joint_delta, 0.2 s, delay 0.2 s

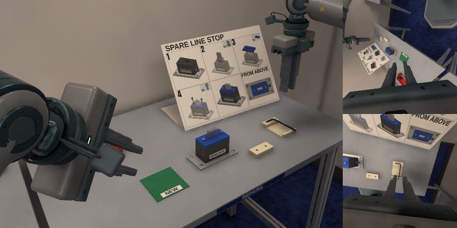R joints 128 85 -108 109 -80 108 44, 435 -556 153, 0 0 -100, -32 -95 0, 22. L joints 88 52 -47 133 -70 75 -78, 440 103 281, 18 -68 -71, -18 68 -71, 24. Torso joints 606. Base. Camera 122 359 586, 57 -65 -49, -77 -64 -5

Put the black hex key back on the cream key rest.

done
